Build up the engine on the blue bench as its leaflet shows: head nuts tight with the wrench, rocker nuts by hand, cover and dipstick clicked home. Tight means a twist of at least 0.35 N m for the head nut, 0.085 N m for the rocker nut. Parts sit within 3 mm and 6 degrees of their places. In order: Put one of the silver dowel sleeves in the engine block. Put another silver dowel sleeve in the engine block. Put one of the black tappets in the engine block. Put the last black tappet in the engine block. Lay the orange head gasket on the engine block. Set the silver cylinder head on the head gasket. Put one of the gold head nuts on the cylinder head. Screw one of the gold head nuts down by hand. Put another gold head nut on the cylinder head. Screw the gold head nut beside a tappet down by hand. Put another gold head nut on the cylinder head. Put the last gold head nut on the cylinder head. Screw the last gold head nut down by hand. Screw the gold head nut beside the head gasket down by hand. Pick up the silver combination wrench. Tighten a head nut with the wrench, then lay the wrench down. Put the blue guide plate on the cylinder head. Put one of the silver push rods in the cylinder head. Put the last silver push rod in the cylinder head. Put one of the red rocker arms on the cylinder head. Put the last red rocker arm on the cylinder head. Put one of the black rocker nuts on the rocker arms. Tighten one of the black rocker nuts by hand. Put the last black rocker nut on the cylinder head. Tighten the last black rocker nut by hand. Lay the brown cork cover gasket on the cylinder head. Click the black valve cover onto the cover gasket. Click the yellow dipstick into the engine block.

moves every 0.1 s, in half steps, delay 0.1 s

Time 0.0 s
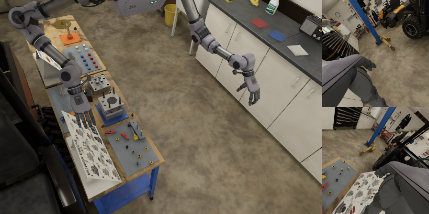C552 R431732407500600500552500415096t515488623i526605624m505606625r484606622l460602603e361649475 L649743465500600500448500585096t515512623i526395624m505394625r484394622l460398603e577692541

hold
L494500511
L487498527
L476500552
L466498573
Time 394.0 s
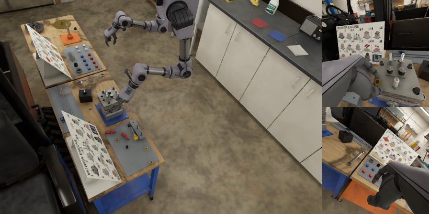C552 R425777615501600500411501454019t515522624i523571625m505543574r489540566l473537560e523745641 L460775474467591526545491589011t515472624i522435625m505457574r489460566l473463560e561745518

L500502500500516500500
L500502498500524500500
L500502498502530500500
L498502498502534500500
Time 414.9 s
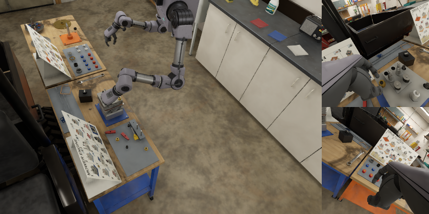C552 R425777615501600500411501454019t515522624i523571625m505543574r489540566l473537560e523745641 L445768463496596528592492538011t515472624i522435625m505456574r489460566l473462559e544739486

L506490499486474501500
L504492499488478501500
L502496500492484500500
L502498500494490499500
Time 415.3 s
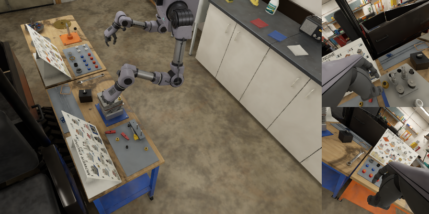C552 R425777615501600500411501454019t515522624i523571625m505543574r489540566l473537560e523745641 L446766462491598517583498556011t515472624i522435625m505456574r489460566l473462559e544742495

L500498500
hold
hold
hold
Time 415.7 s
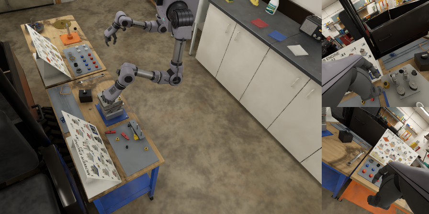C552 R425777615501600500411501454019t515522624i523571625m505543574r489540566l473537560e523745641 L446765462490599514581500559011t515472624i522435625m505456574r489460566l473462559e543743498

Lt504498500i500495501m500500502
Lt527487498i502478501m500501515r500501507l500500501
Lt546468485i505450493m500472545r500494531l501501514
Lt546451469i506438480m500419544r497453553l496478540
Lt521442457i506446472m500398515r492402528l487435537
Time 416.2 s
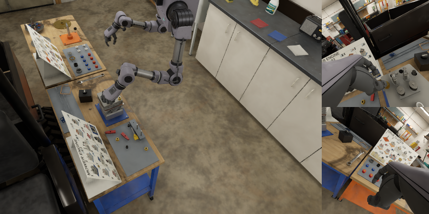C552 R425777615501600500411501454019t515522624i523571625m505543574r489540566l473537560e523745641 L446765462490599514581500559012t542461622i524412626m505455594r489461577l473463563e543743498

Lt496454464i503472480m500422487r492409503l483419511
Li501488489l487441489
Lt492493496i500500501m500493494
Lt497507506i497522518m500521512r501506505l499496497
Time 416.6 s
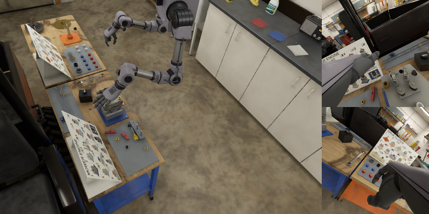C552 R425777615501600500411501454019t515522624i523571625m505543574r489540566l473537560e523745641 L446765462490599514581500559029t562401577i530360600m505353609r481364606l458387593e543743498

Lt493521512i494555529m500569514r504544517l503515510
Lt482534510i492577523m500596482r508586497l512558510
Lt470543501i493567508m500577455r507585460l516577479
Lt471536495m500535455r503550447l511558461
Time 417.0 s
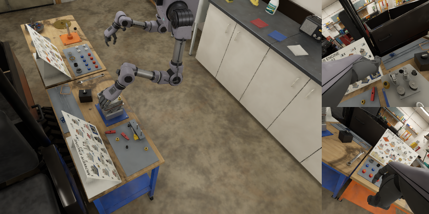C552 R425777615501600500411501454019t515522624i523571625m505543574r489540566l473537560e523745641 L446765462490599514581500559000t552418587i524409628m505421621r485410620l461404602e543743498

Lt480523496i499515497l504523464
Lt492509496i500504499m500501492r500501488
Lt496503497i500504499r500500497l500501494
L502500500498502502500t498502497i500505499
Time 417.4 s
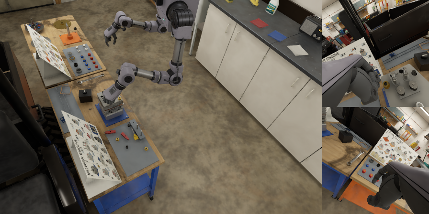C552 R425777615501600500411501454019t515522624i523571625m505543574r489540566l473537560e523745641 L446765462490599514581500559000t523454583i521448626m505456576r489460568l473462563e543743498

L502502502497506507500r500500499
L506506501494514509500
L508510500491520514500
L510510500489524517500
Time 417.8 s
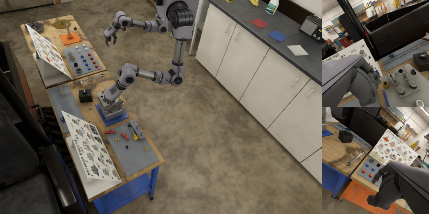C552 R425777615501600500411501454019t515522624i523571625m505543574r489540566l473537560e523745641 L447766462487598512583504555000t521455580i520453625m505456574r489460566l473463560e546743497

L510510500489524517500
L510510500490524519500
L510512500490524519500
L510512500490524519500
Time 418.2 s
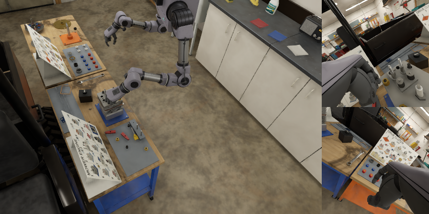C552 R425777615501600500411501454019t515522624i523571625m505543574r489540566l473537560e523745641 L448768462477597507590518539000t521456580i520453625m505456574r489460566l473463560e557741494

L510510500487524517500
L508512500491520514500
L504518501494514509500
L500518500
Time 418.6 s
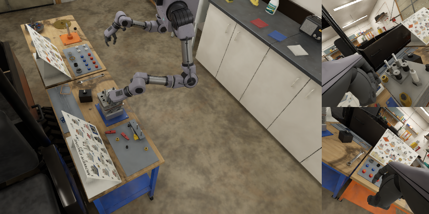C552 R425777615501600500411501454019t515522624i523571625m505543574r489540566l473537560e523745641 L450770462467594504592531522000t521456580i520453625m505456574r489460566l473463560e565737489

L498516502
L500510502500500502500
hold
hold
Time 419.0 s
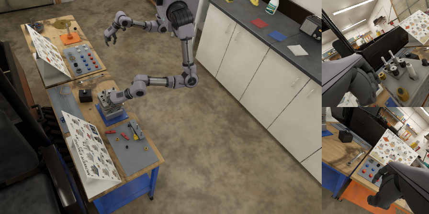C552 R425777615501600500411501454019t515522624i523571625m505543574r489540566l473537560e523745641 L450773462465594504592534519000t521456580i520453625m505456574r489460566l473463560e566737490

hold
hold
L493498504
L485498507
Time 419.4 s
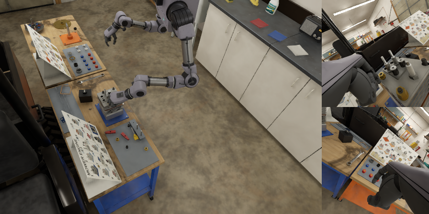C552 R425777615501600500411501454019t515522624i523571625m505543574r489540566l473537560e523745641 L450773462465593504592534519000t521456580i520453625m505456574r489460566l473463560e566737490

L485500505
L488500501i500502499
L487500495
L484500493
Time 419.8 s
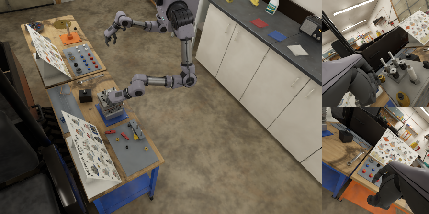C552 R426777615501600500411501454019t515522624i523571625m505543574r489540566l473537560e523745641 L447773462465593504592534519000t521456580i520458622m505456574r489460566l473463560e563739492

L484500493
L483500497i501493504
L482500502500500500500i501491504
L481500508i501490504
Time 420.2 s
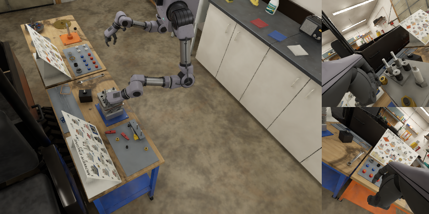C552 R426777614501600500411501454019t515522624i523571625m505543574r489540566l473537560e523745641 L445773461465594504592534519000t521456580i520459622m505456574r489460566l473463560e560739492

L483500514i501493502
L487500517i501493502
L492502520i501493502
L500502518i501493502
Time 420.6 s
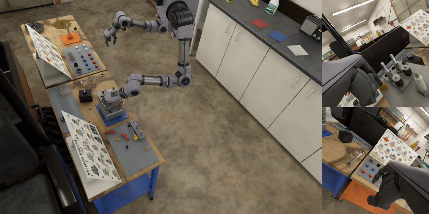C552 R425777615501600500411501454019t515522624i523571625m505543574r489540566l473537560e523745641 L441773463465593504592534519000t521456580i520452625m505456574r489460566l473463560e557741494

L504502518
L507500515
L509500512i500501500
L510500510i500503499
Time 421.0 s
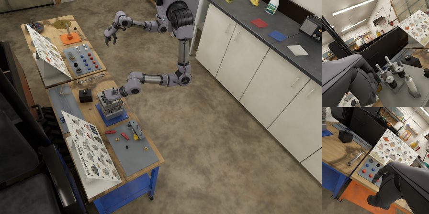C552 R425777615501600500411501454019t515522624i523571625m505543574r489540566l473537560e523745641 L442773466465594504592534519000t521456580i521449626m505456574r489460566l473463560e557742498

L513502505
L517502503
L516500497i500503499
L515498493
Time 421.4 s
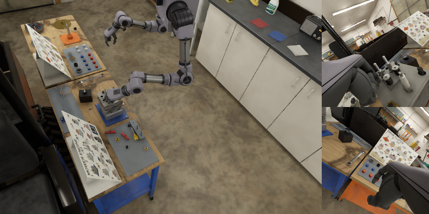C552 R425777615501600500411501454019t515522624i523571625m505543574r489540566l473537560e523745641 L445773468465594504592534519000t521456580i521451625m505456574r489460566l473463560e560742498

L514500487
L513500483
L510500478i500505498
L506500472
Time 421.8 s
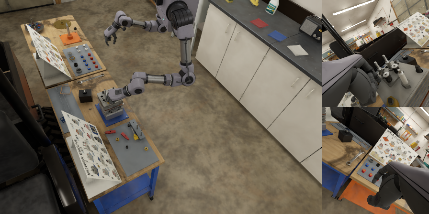C552 R425777616501600500411501454019t515522624i523571625m505543574r489540566l473537560e523745641 L447773468464593505592534519000t521456580i521449626m505456574r489460566l473463560e562740496

L503500467i500505498
L500500461
L497500458
L495500456i500504499
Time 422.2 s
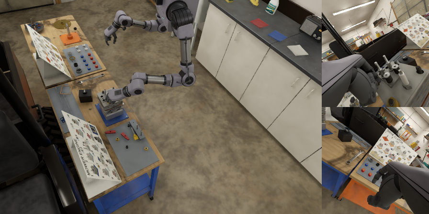C552 R425777617501600501411501454019t515522624i523571625m505543574r489540566l473537560e523745641 L446773467464593507592534519000t521456580i521451625m505456574r489460566l473463560e563740494

L493500457
L488500455i500504499
L487500458
L488500462
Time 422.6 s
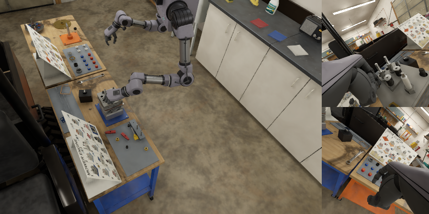C552 R425777617501600501411501454019t515522624i523571625m505543574r489540566l473537560e523745641 L444773467464593507592534519000t521456580i520459622m505456574r489460566l473463560e560740494

L491500465i500498501
L492500471i500496502
L493498477i501492503
L496498482i501491504
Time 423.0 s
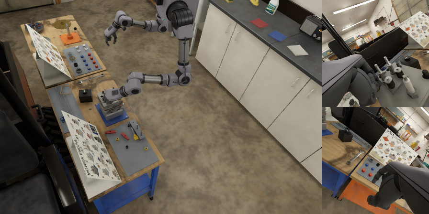C552 R425777616501600501411501454019t515522624i523571625m505543574r489540566l473537560e523745641 L442774467465593506592534520000t521457580i520461621m505456574r489460566l473463560e557742496

L500498490i500497501
L508502507i500498501
L511502514
L513500512
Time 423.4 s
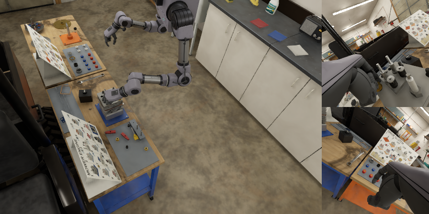C552 R425777614501600500411501454019t515522624i523571625m505543574r489540566l473537560e523745641 L442774466465594504592534519000t521456580i521450626m505456574r489460566l473463560e556742497

L513498505
L515500503
L516500499
L515500493i500503499
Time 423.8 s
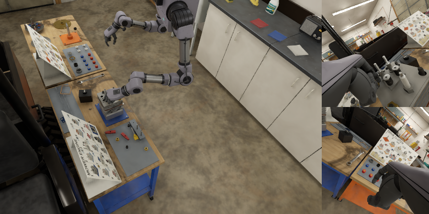C552 R425777615501600500411501454019t515522624i523571625m505543574r489540566l473537560e523745641 L445773468465594504592534519000t521456580i521449626m505456574r489460566l473463560e559742498

L514500489i500504498
L513500485i499507497
L510500479i499509497
L506500472
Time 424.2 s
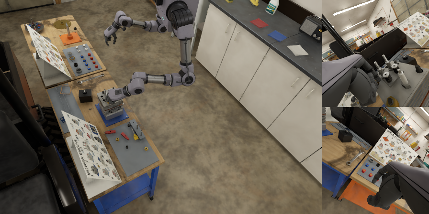C552 R425777616501600500411501454019t515522624i523571625m505543574r489540566l473537560e523745641 L447774468464593505592534519000t521456580i521447626m505456574r489460566l473463560e562741496

L505500466i499510496
L504498460i499508497
L504498454i499508497
L508500449
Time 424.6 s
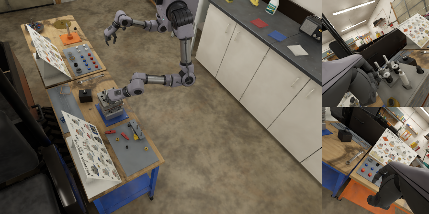C552 R425777617500600501411501454019t515522624i523571625m505543574r489540566l473537560e523745641 L446774467464593507592534519000t521456580i521448626m505456574r489460566l473463560e562740494

L510500449i499509497
Li499509496
Li499510496
Li499512495
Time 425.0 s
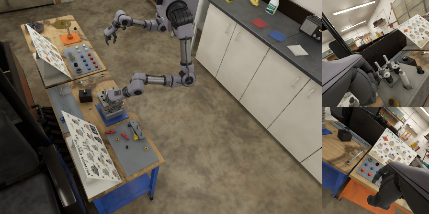C552 R425776617500600501411501454019t515522624i523571625m505543574r489540566l473537560e523745641 L446774467463593508592535519000t521456580i521449626m505456574r489460566l473463560e563739492

L504494481498500500500i499514494
Li499515493
Li499515493
Li499510495
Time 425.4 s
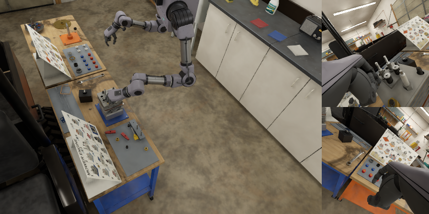C552 R425777615501600500411501454019t515522624i523571625m505543574r489540566l473537560e523745641 L446773467463592509592535518000t521456580i520455623m505456574r489460566l473463560e563740494

Li500504498
Li501493504
L503498505498498498500i501490505
L511496502495496497500
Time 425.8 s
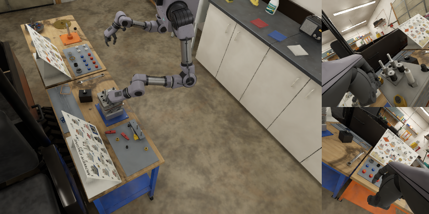C552 R425777615501600500411501454019t515522624i523571625m505543574r489540566l473537560e523745641 L447773465463593507592535518000t521456580i520460621m505456574r489460566l473463560e563739492

L513496501495496497500i500494503
L513498501
L513498495
L512500489
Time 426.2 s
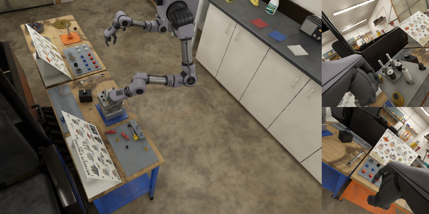C552 R425777615501600500411501454019t515522624i523571625m505543574r489540566l473537560e523745641 L449772465465594504592534519000t521456580i520452625m505456574r489460566l473463560e565739493

L507502484
L500504482
L496504482
L493504487
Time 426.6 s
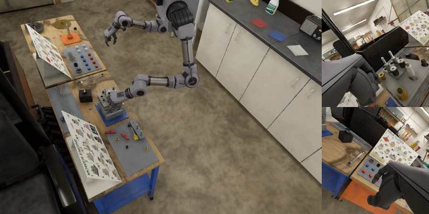C552 R425777615501600500411501454019t515522624i523571625m505543574r489540566l473537560e523745641 L450773462465594504592534519000t521456580i520452625m505456574r489460566l473463560e567737490

L494504493
hold
hold
hold
hold
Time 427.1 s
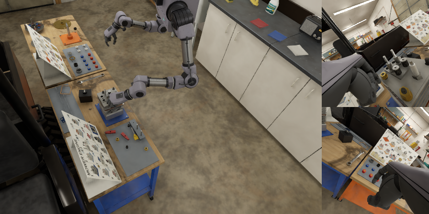C552 R425777615501600500411501454019t515522624i523571625m505543574r489540566l473537560e523745641 L449773460465594504592534519000t521456580i520452625m505456574r489460566l473463560e565737489

hold
L500500502
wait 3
L491498504
L481498506
L479500507
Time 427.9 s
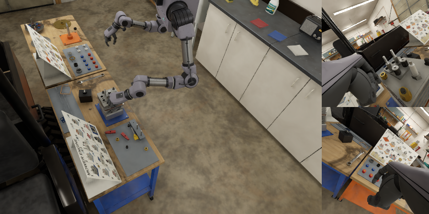C552 R426777614501600500411501454019t515522624i523571625m505543574r489540566l473537560e523745641 L449773461465594504592534519000t521456580i520452625m505456574r489460566l473463560e565737490

L484500503
L486502503i500499500
L484502501i500498501
L482502504i500497501
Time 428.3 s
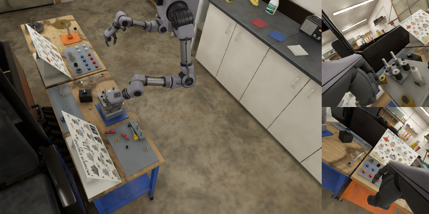C552 R426777614501600500411501454019t515522624i523571625m505543574r489540566l473537560e523745641 L446773461465594504592534519000t521456580i520457623m505456574r489460566l473463560e561739492

L481500508i500495502
L484500514i500494502
L486500519i501492504
L489500525i501491504
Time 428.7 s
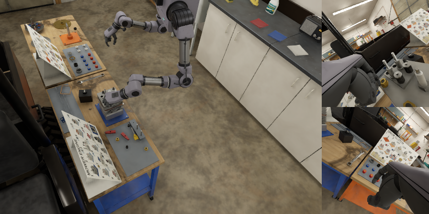C552 R426777614501600500411501454019t515522624i523571625m505543574r489540566l473537560e523745641 L443773461465594503592534519000t521456580i520460621m505456574r489460566l473463560e558740493

L492502530i501493503
L503504522i500496501
L509500512i500501500
L510500510i500502499
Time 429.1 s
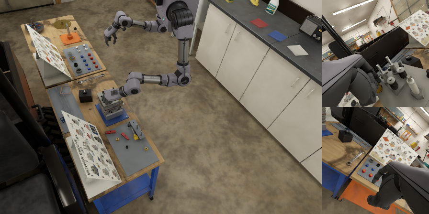C552 R425777615501600500411501454019t515522624i523571625m505543574r489540566l473537560e523745641 L441773466465594504592534519000t521456580i521450625m505456574r489460566l473463560e556742497

L510500510i500504499
L508496509i500505498
L507490505i500503499
L503486497i500503499
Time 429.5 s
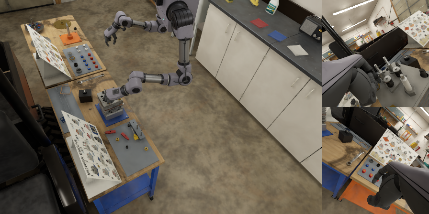C552 R425777615501600500411501454019t515522624i523571625m505543574r489540566l473537560e523745641 L444773468465594504592534519000t521456580i520452625m505456574r489460566l473463560e558742499

L502486489i500501500
L506488478i500499500
L510492471
L514502470
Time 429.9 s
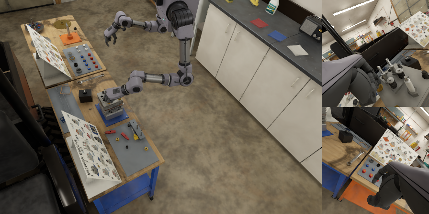C552 R425777615501600500411501454019t515522624i523571625m505543574r489540566l473537560e523745641 L444770466465594504592534519000t521456580i520454624m505456574r489460566l473463560e560741496

L513510477
L508516490i500498501
L502516498
L497512503
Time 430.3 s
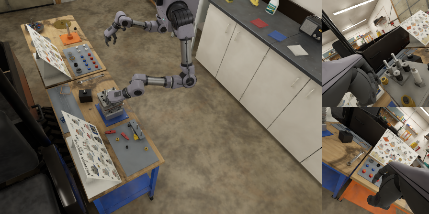C552 R425777615501600500411501454019t515522624i523571625m505543574r489540566l473537560e523745641 L447772461465594504592534519000t521456580i520455624m505456574r489460566l473463560e563738490

L493506504
L486504503
L482502504i500497501
L480500504
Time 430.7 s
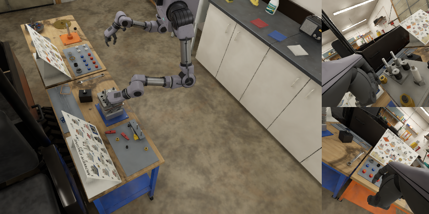C552 R426777614501600500411501454019t515522624i523571625m505543574r489540566l473537560e523745641 L446773461465594504592534519000t521456580i520455624m505456574r489460566l473463560e561739492

L482500510
L483500514
L486500519
L492500522i500496501
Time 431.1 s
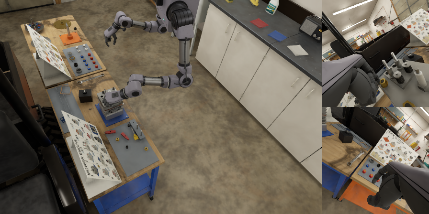C552 R425777614501600500411501454019t515522624i523571625m505543574r489540566l473537560e523745641 L443773462465594503592534519000t521456580i520454624m505456574r489460566l473463560e557741494

L498500521
L504502518
L507502515i500499500
L511500512
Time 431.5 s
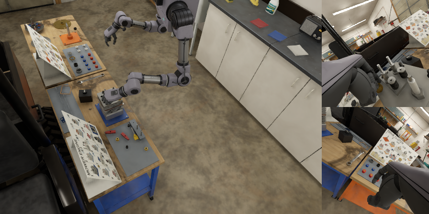C552 R425777615501600500411501454019t515522624i523571625m505543574r489540566l473537560e523745641 L441773466465594504592534519000t521456580i520452625m505456574r489460566l473463560e556742498

L512498510
L512496508
L507492503
L503486497
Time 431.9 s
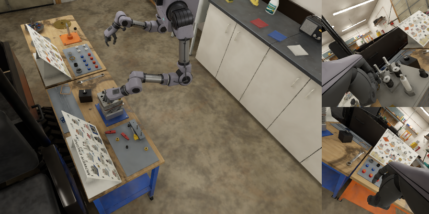C552 R425777615501600500411501454019t515522624i523571625m505543574r489540566l473537560e523745641 L444773468465594504592534519000t521456580i520453624m505456574r489460566l473463560e558742499

L502484489i500498501
L506488480i500499500
L510492471
L514500470
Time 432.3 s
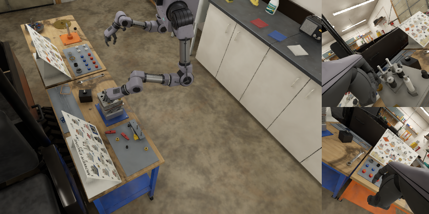C552 R425777615501600500411501454019t515522624i523571625m505543574r489540566l473537560e523745641 L444770466465594504592534519000t521456580i520453624m505456574r489460566l473463560e560741496

L513510477
L508516488i500498501
L502518500
L495512505
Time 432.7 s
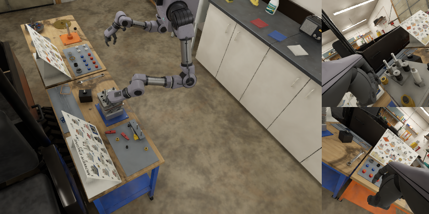C552 R425777615501600500411501454019t515522624i523571625m505543574r489540566l473537560e523745641 L447772461465594504592534519000t521456580i520455624m505456574r489460566l473463560e563738490

L491506504
L486504503
L482502504i500496502
L479502507
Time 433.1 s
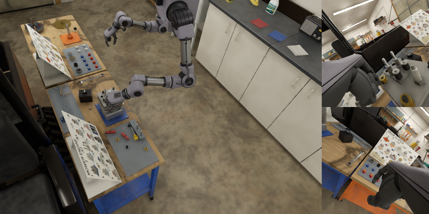C552 R426777614501600500411501454019t515522624i523571625m505543574r489540566l473537560e523745641 L446773461465594504592534519000t521456580i520458623m505456574r489460566l473463560e561739492

L480502510
L481500516i501491503
L486500519i500494502
L490502522i501494502
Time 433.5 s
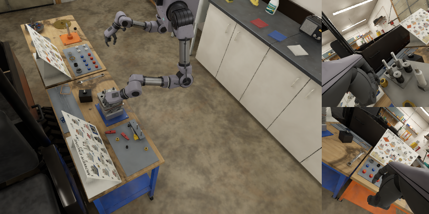C552 R425777614501600500411501454019t515522624i523571625m505543574r489540566l473537560e523745641 L443773461465594503592534519000t521456580i520454624m505456574r489460566l473463560e558741493

L498502521i500495502
L504500518i500497501
L505500515i500501500
L509500512i500504499
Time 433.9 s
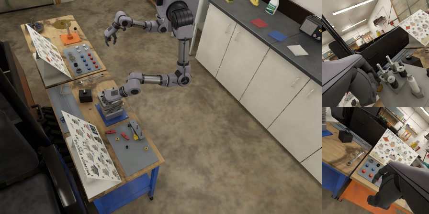C552 R425777615501600500411501454019t515522624i523571625m505543574r489540566l473537560e523745641 L442773466465594504592534519000t521456580i521448626m505456574r489460566l473463560e556742497

L510498510i500504499
L509494506
L505492503i500504499
L503486497
